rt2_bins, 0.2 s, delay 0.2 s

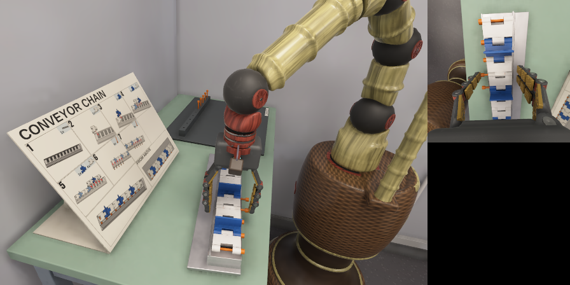R 387 477 61, 0 0 -100, 97 23 0, 91. Camera 310 915 485, 24 -83 -51, -95 -32 6

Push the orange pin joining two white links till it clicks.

0 125 127 130 128 129 128 149
